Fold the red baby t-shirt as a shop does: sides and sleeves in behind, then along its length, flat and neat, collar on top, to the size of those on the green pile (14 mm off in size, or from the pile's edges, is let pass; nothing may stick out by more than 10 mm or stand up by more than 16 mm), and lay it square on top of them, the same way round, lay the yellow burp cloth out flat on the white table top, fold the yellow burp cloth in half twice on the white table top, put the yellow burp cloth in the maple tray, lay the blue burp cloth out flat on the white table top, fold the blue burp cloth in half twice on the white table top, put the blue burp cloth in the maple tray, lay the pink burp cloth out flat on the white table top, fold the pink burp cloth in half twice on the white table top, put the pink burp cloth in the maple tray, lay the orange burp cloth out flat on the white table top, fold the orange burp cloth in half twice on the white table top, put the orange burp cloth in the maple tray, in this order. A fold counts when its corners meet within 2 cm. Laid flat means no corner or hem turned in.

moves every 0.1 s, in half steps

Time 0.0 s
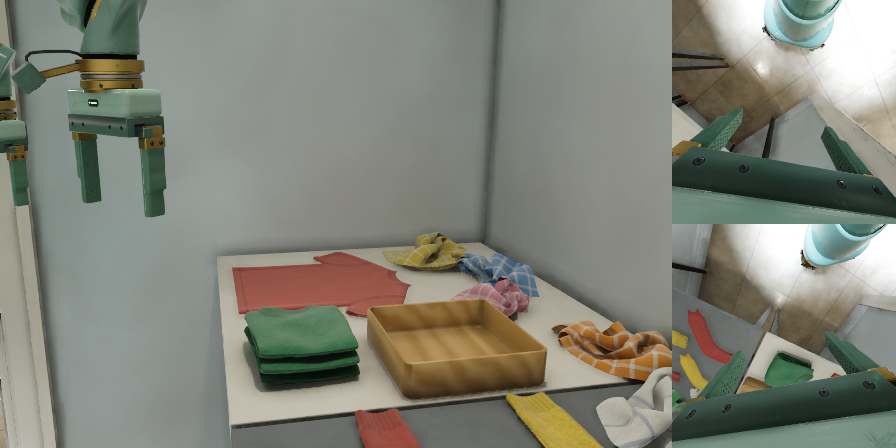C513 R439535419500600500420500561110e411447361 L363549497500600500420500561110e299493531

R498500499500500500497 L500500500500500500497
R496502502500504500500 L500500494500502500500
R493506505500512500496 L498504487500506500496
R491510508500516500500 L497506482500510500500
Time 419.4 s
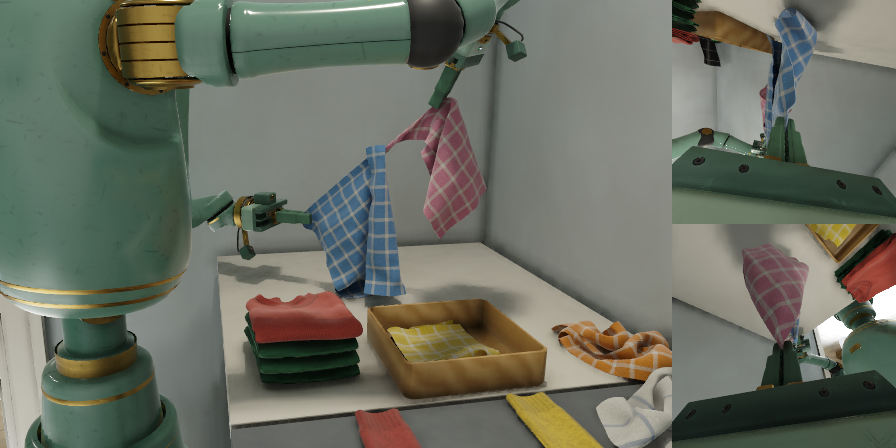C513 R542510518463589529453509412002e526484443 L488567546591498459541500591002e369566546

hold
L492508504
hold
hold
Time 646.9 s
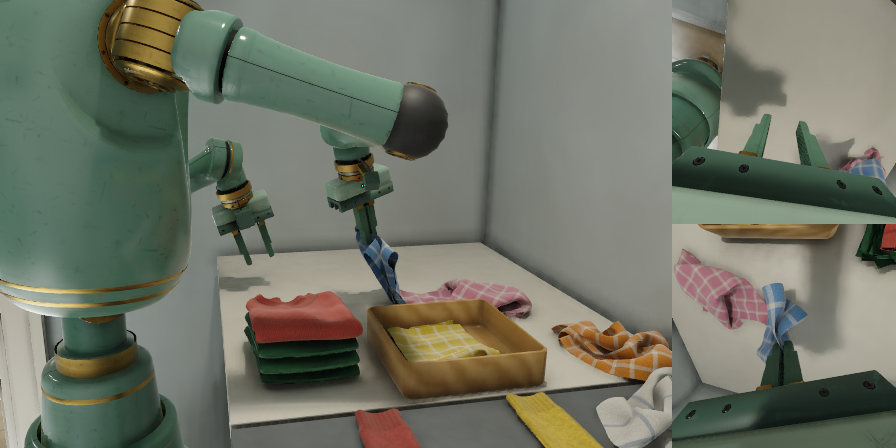C513 R517570519521596518417527451003e523511440 L462589547529594517593468520036e383563559

R524462463501474496500
R521468463500472497500
R521470463501470498500
R521474463500470500500
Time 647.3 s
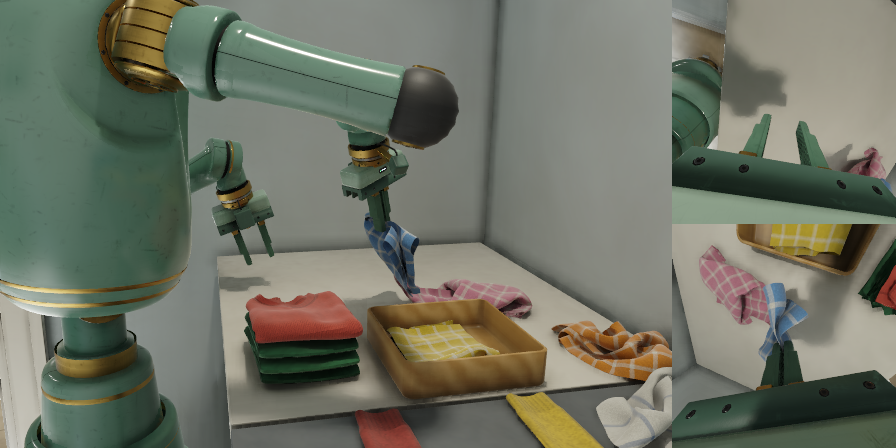C513 R521564512519595523428530437003e523506427 L462589547529594517593468520036e383563559

R520474464500470500500
R520476464500470500500
R519478461500470500500
R519482461500472500500
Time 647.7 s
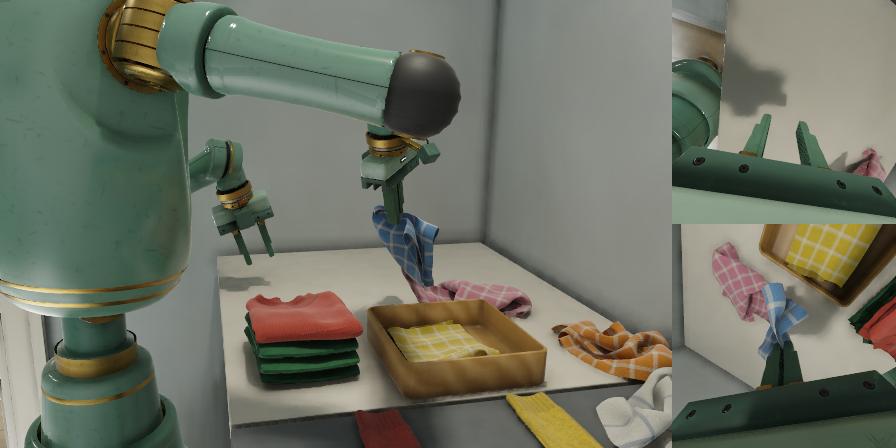C513 R526558503513595527447530421003e521502415 L462589547529594517593468520036e383563559

R519484461500472500500
R519490461500470500500
R519492461498470499500
R517496462498472499500
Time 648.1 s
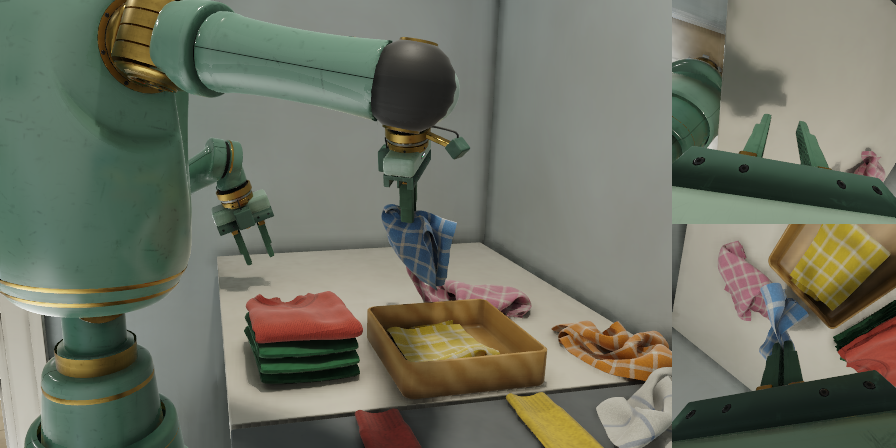C513 R530555495508595529463530412003e518500406 L462589547529594517593468520036e383563559

R515498463500474500500
R515500463500474500500
R517502462500474500500
R514500465500476500500
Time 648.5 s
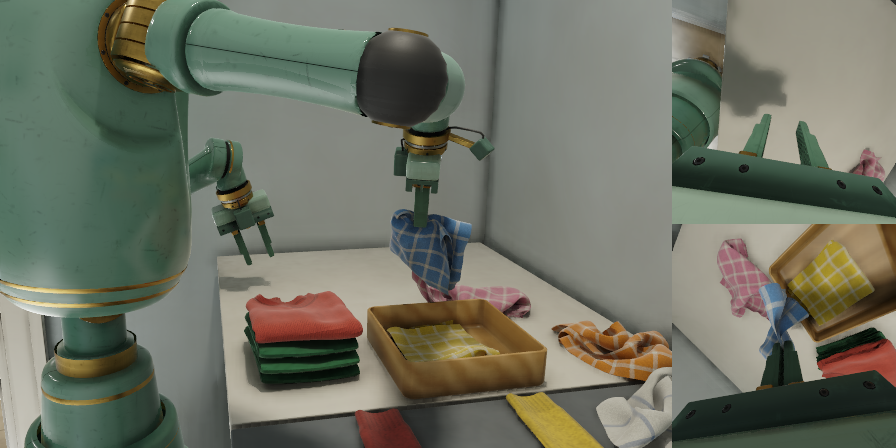C513 R534555487502595530482530406003e514498400 L462589547529594517593468520036e383563559

R514500468500476500500
R513504469500478500500
R512506471500480500500
R510504472498480499500
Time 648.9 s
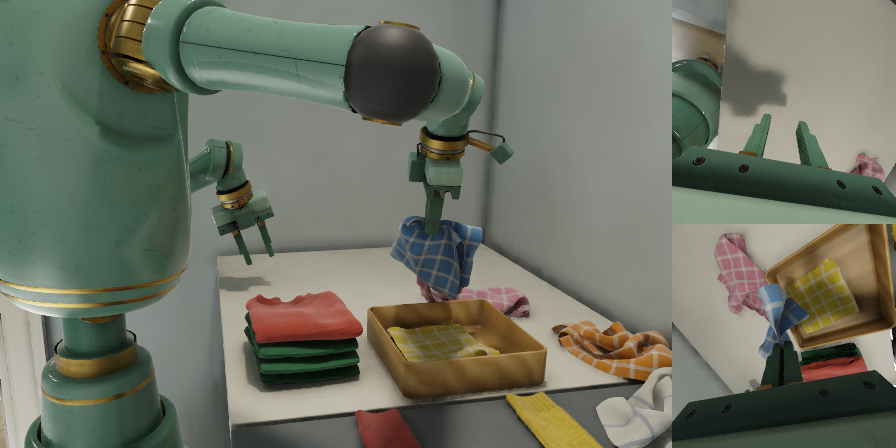C513 R537556480496595530498530405003e512497396 L462589547529594517593468520036e383563559

R511504475498482499500
R508506478500484500500
R507506480500486500500
R505504488500492500500
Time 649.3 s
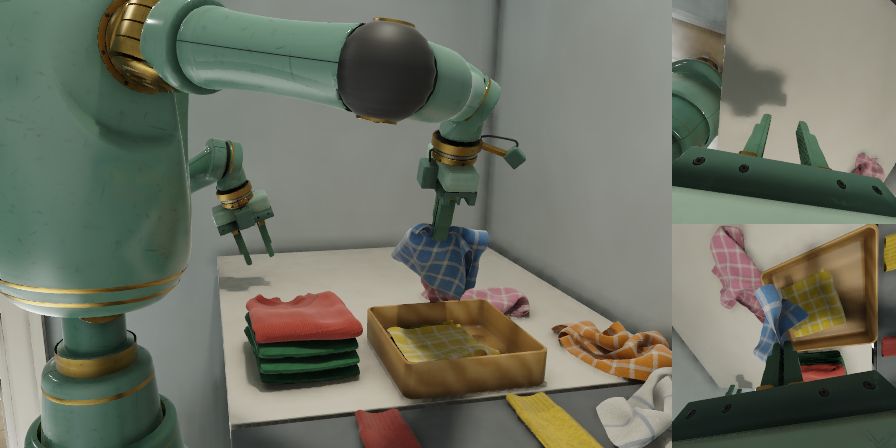C513 R540557474492595529512530405003e511497394 L462589547529594517593468520036e383563559

hold
hold
hold
R498498499
